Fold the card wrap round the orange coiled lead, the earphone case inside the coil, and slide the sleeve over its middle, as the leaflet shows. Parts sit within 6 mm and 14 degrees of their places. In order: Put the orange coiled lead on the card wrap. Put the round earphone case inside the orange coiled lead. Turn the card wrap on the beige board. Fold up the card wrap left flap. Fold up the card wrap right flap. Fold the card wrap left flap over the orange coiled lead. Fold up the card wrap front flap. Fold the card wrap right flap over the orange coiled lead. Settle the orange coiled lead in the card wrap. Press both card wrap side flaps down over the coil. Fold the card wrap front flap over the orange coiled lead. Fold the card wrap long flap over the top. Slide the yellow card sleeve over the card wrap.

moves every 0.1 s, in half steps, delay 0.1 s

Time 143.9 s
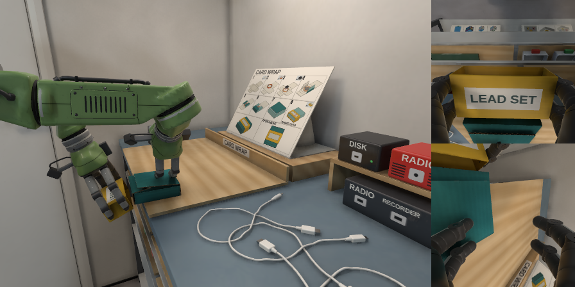C514 R464550416471560575480420556079t518453646i518548646m482548646r482452646e411496343 L436572397532594513464500593117t518568647i518434647m482434647r482567647e347492422

L516492506500500502500
Rt500497500 L508486504498500508500
R498500500498500504500 L508480504492500518500
R500500500498500508500 L510478504488500526500
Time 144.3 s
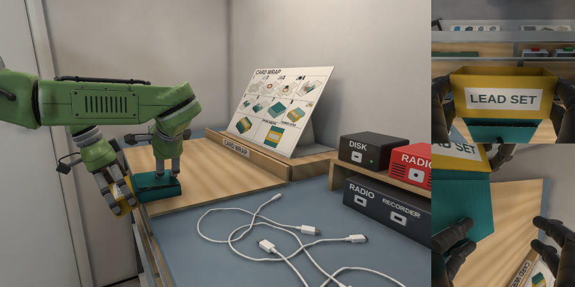C514 R464550416471560575480420556079t519453647i518548646m482548646r482452646e411496343 L439570398528595511464500593117t518568647i518434647m482434647r482567647e351492421

R502500502496500508500 L512478504488500530500
R502500502496500508500 L514480506488500530500
R502500502496500508500 L516484506488500526500
R500500500498500508500t500497499 L514488506492500520500
